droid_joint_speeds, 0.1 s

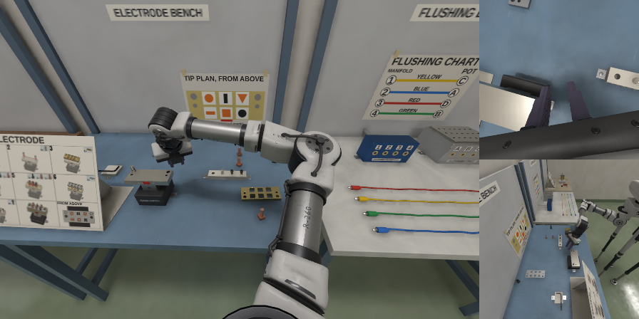R joints 13 103 -84 106 -97 77 55, 675 378 127, 34 28 -90, 65 -76 1, 26. Torso joints 601. Base. Camera 252 23 544, 75 21 -63, 27 -96 0

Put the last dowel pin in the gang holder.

[0.44, -0.05, -0.07, 0.18, -0.10, -0.03, 0.09, 0.74, 0.000, 0.000, 0.000, 0.00]
